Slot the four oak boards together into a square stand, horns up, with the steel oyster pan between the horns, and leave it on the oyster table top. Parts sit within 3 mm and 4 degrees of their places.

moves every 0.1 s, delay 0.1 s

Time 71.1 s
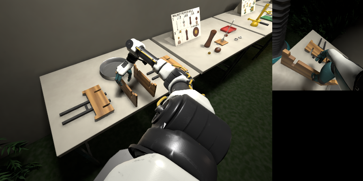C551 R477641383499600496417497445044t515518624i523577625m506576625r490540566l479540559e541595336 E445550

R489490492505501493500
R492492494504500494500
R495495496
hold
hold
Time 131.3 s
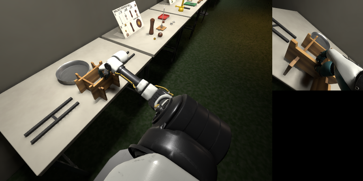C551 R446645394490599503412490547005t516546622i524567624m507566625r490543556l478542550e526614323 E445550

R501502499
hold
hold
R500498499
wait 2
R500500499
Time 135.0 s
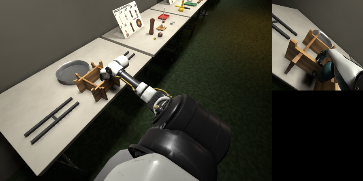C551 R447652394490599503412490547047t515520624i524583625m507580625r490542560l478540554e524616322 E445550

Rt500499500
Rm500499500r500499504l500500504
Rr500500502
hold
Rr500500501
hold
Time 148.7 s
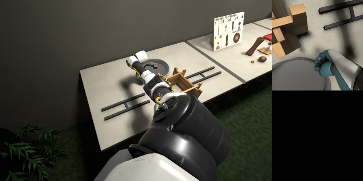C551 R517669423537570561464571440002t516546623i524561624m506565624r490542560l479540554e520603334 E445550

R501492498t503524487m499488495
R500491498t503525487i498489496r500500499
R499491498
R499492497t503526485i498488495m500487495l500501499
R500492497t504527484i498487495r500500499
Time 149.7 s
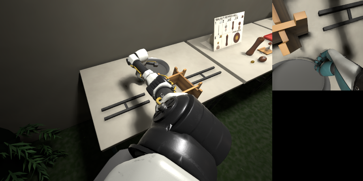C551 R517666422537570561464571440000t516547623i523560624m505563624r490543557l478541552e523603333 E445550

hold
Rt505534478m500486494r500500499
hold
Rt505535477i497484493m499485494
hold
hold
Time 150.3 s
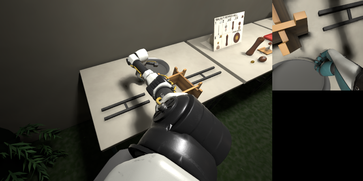C551 R517666422537570561464571440000t515547623i523560624m505562623r490543556l478541551e523603333 E445550

R500496498502500499500
R500496497504500498500
R500496497505500497500
R500497497505500497500
R500497498504500497500
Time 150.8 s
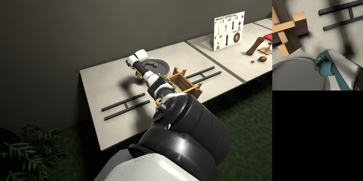C551 R517665422538567564466574442000t515546623i523560624m505562623r490543556l478541551e525604332 E445550

R500497497504500498500
R500496498505500498500
R500496498505500497500
R500496498505500497500t505536476m500486495r499501499
R500497497505500497500
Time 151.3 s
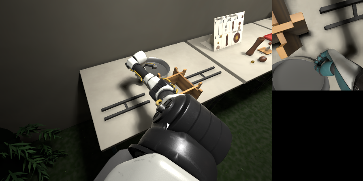C551 R517665422540563567468578446000t515546623i523560624m505562623r490543556l478541551e526606330 E445550

R500496498505500497500
R500496498505500497500
hold
hold
hold
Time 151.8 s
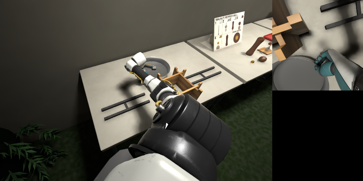C551 R517665422541559569470581449000t515546623i522561624m505563624r489543556l478541551e527608329 E445550

hold
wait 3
R500496498502500498500
R499496498502500497500
R498496498501500496500
R498495498501500496500
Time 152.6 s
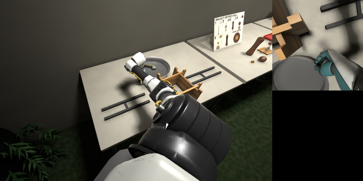C551 R517665422543559569472581448000t515546623i522561624m505563624r489543556l478541551e525608329 E445550

R499495498501500496500
R499496498502500496500
R499496498
hold
hold
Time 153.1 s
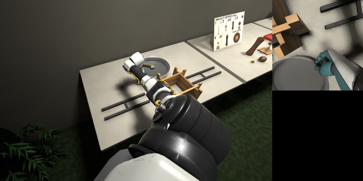C551 R516664422544558569474582448000t515547623i522561624m505563624r489543556l478541551e523608329 E445550

hold
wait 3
Rt504535477i498482493m501486495
hold
hold
hold
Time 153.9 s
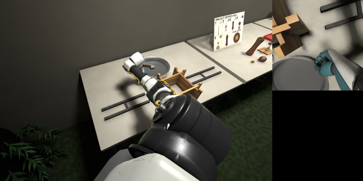C551 R516664422544558569474582448000t515547623i523560624m506563624r489543556l478541551e523608329 E445550

hold
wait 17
R500494498
R499491498502501499500
R499487499
R498485499502501500500
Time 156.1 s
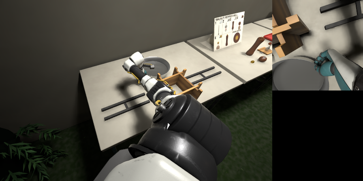C551 R516663422545558568474581448000t515547623i523560624m506563624r489543556l478541551e523607330 E445550

R498483499503501500500
R497481499503502500500
R497480499503502499500
R498480500503502499500
R498482500503502499500
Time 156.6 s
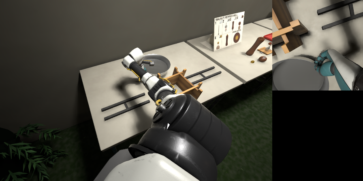C551 R515656423545558568471582450000t515547622i523560624m506563624r489543556l478541551e525606331 E445550

R499481501502503499500
R498481500502503499500
R499480500503503499500
R499479500503503499500
R500479501503503498500
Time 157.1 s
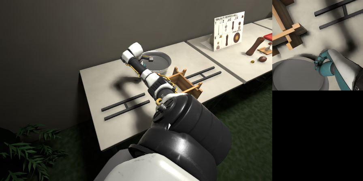C551 R514648424548557566469582452000t515547622i523560625m506563624r489543556l478541551e525603333 E445550

R500479501502504498500
R500480501502504498500
R501479501502504499500
R501480500502504499500
R501480500502504498500
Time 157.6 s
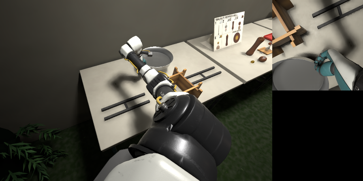C551 R515640425552557563466582455000t515547622i523560625m506563624r489543556l478541551e523600335 E445550

R501482499502504498500
R502485500502504498500
R503487500502505499500
R504488499502505499500
R505489498502505498500
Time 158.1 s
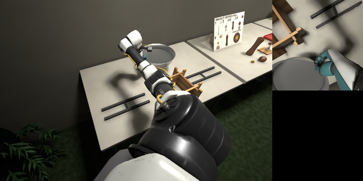C551 R516634426557557559463582457000t515548622i523561625m506564625r489543556l478541551e521597337 E445550

R508489499502504498500
R510490499502504498500
R513490499502505499500
R514491498502505499500
R516491498502505498500
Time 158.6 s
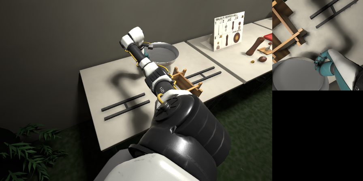C551 R520630426561557555459582461000t515548622i523561625m506564625r489543556l478541551e522595339 E445550

R517491497502505498500
R519492497502505498500
R520492496502505498500
R519493496501505498500
R517494497501505498500
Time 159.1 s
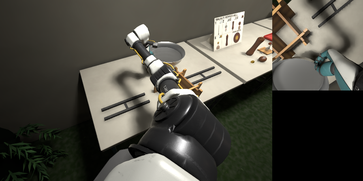C551 R529628426566556550457583465000t515548622i523561625m506564625r489543556l478541551e529592339 E445550

R513496497501504499500
R510496497502503499500
Ri497481492
R502497497
R500497497501500498500
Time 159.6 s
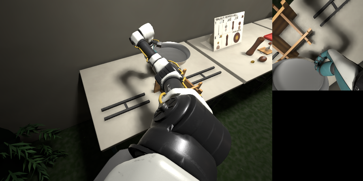C551 R534627426568557546454582467000t515548622i523561625m506563625r489543556l478541551e532591339 E445550

hold
hold
hold
B499501500
hold
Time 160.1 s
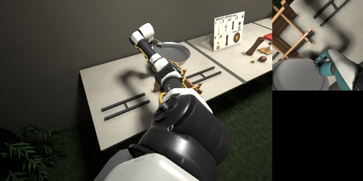C551 R534627426568557546454582467000t515548622i523560625m506563624r489543556l478541551e531591339 E445550

B498502500
B497503500
B496505500
B495506501
B495506501
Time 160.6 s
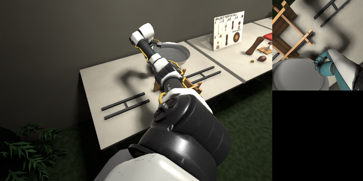C551 R534628426568557546454582467000t515548622i523560625m506563624r489543556l478541551e531591339 E445550

B494506500
B493507500
B492508500
B492509500
B492510500
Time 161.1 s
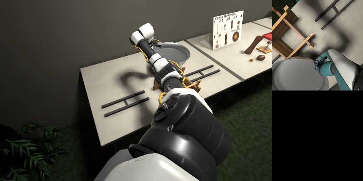C551 R534628426568557546454582467000t515548622i523560625m506563624r489543556l478541551e531591339 E445550

B491510500
B490511500
B490511501
B490512501
B489512500
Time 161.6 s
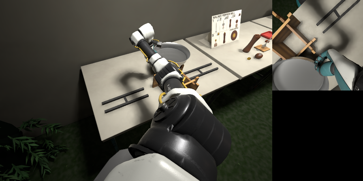C551 R534627426568557546454582467000t515548622i523560625m506563624r489543556l478541551e531591339 E445550

B489513500
B489513500
B488513501
B488513501
B488513500
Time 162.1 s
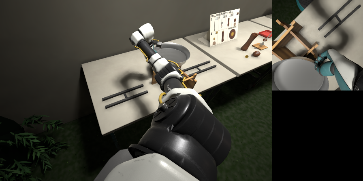C551 R534627426568557546454582467000t515548622i523561625m506563625r489543556l478541551e532591339 E445550

B488514500
B488514500
B488513501
B488513500
B488513500
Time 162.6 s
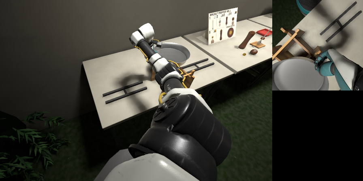C551 R534627426568557546454582467000t515548622i523560625m506563625r489543556l478541551e532591339 E445550

B488513500
B488513501
B488513501
B489512500
Rt505533478i498481491 B489512500
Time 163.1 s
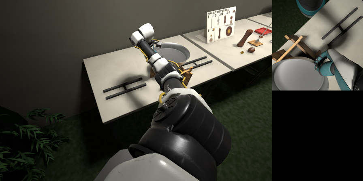C551 R534627426568557546454582467000t515548622i523560625m506564625r489543556l478541551e531591339 E445550

B490511500
B490511501
B491510500
B491510500
Ri495484493 B492509500
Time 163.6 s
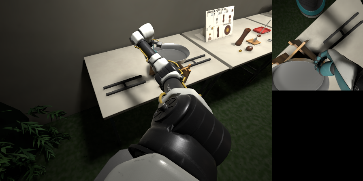C551 R534627426568557546454582467000t515548622i526558623m507563624r489543556l478541551e531591339 E445550

B493509501
B493508500
B494507500
B494506500
B495505500
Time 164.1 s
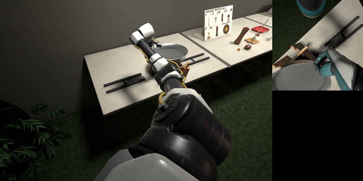C551 R534627426568557546454582467000t513548622i524557623m506563624r489543556l478541551e531591339 E445550

Rt508533478i497486494 B496504500
B497504500
B498503500
B498502500
hold
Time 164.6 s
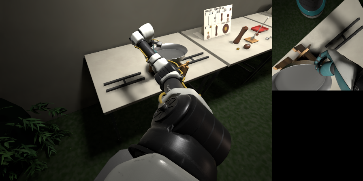C551 R534627426568557546454582466000t514548622i524557623m506564624r489543556l478541551e531591340 E445550

hold
hold
hold
hold
hold
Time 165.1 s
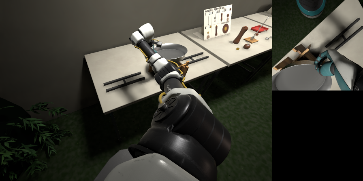C551 R534628426568557546454582466000t514548622i524557623m506564624r489543556l478541551e531591339 E445550

Rt509533477m499484494
hold
hold
R500497497
R501497496504501500500
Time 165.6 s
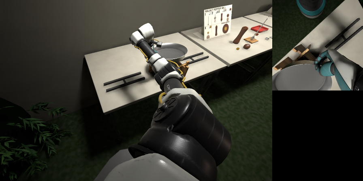C551 R534628426568557546454582466000t514548622i524557623m506564624r489543556l478541551e531591339 E445550

R502497494506503501500
R503496494506504502500
R503496494506504502500
R503497495506503502500
R502498495506503501500
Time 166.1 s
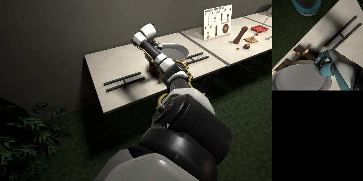C551 R535628424568557546448582475000t514548622i524558623m506563624r489543556l478541551e541590338 E445550

R501498496505503501500
R501497496505503501500t510533478
R501498496505503501500
R501498496504503500500
R501499497503503500500
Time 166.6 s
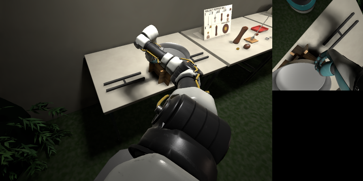C551 R536628423568557546444581482000t515548622i524558623m506563624r489543556l478541551e548587337 E445550

R501498497503502499500
R501498497503502499500i497483493m499487495
R501499497502502499500
R500500498501502499500
R499502498
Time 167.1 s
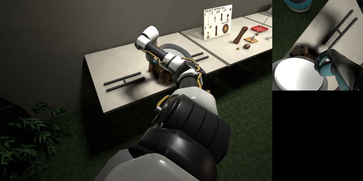C551 R536630423569557544442580486000t517548622i524560624m506561624r489543556l478541551e549587337 E445550

R498502499501501498500
R499503499501502498500
R499504499
R499503499
R499503499
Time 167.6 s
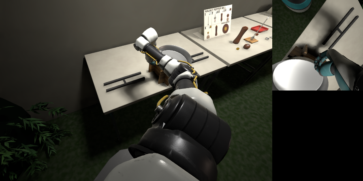C551 R536632424570557543442581487000t517548622i525559624m506561624r489543556l478541551e545590336 E445550

R499501499
R499499498501501499500
hold
hold
hold
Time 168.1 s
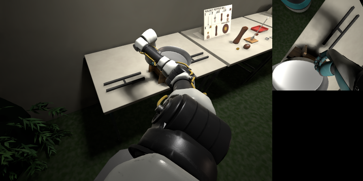C551 R535633424570557542442580487000t516548622i525559623m506561624r489543556l478541551e543591337 E445550

R500497498
R500497499501500498500
R499497500
R498497500500500498500t507533478m500487494
R498496500
R498496500500500498500
R499497500500500498500
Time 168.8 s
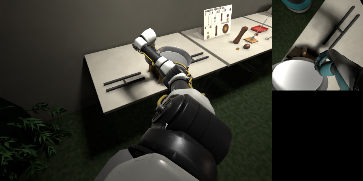C551 R535633425571557541443581486000t516548622i525559623m506561624r489543556l478541551e539592337 E445550

R499497500
R499496500500499498500
R498496501500499498500
hold
R498497500500500498500
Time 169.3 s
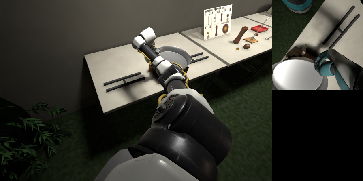C551 R534633426571558541443581484000t517548622i525559624m506561624r489543556l478541551e534593338 E445550

R499496501
R498496501500500498500
R498496500500500498500
R497496500500500497500
R498496500
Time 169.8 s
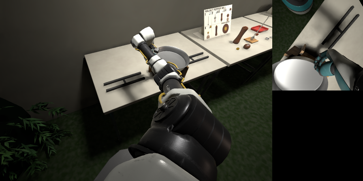C551 R533633428571558539444581483000t518548622i525559624m506562624r489543556l478541551e528592340 E445550

R498497500500500497500t504533478i495482492
R499497500
R499497501
R499496500
R499497499500500498500
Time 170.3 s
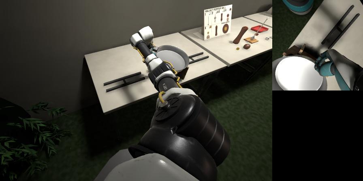C551 R533633430572558539445581482000t517548622i520560624m506561624r489543556l478541551e523590341 E445550

R499497499t505534478i500482493m500489495
R499497498
hold
R500496497
Rt503534477
